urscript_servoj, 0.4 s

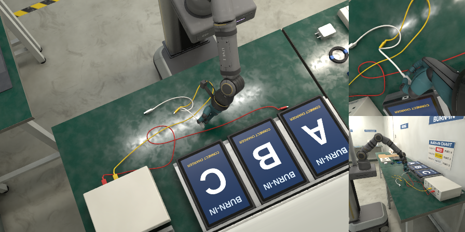R joints 13 40 0 95 -47 39 -85, 513 -232 851, 27 -89 -37, -13 34 -93, 0, tips 15 31 90, 16 44 91, 6 37 53. Torso joints 514. Base. Camera 878 -395 2081, -33 7 -94, 40 91 -7
servoj([0.2245, 0.7018, -0.0005, 1.6512, -0.8171, 0.6821, -1.4865])
rq_move(255)
set_thumb([0.015, 0.031, 0.090])
set_index([0.016, 0.044, 0.091])
set_middle([0.006, 0.037, 0.053])
set_torso([0.514])
set_base([0.000, 0.000, 0.0000])

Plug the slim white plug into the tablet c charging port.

servoj([0.1092, 0.9471, -0.1550, 1.4164, -0.9329, 0.6887, -1.1657])
set_thumb([0.018, 0.048, 0.080])
set_index([0.020, 0.028, 0.078])
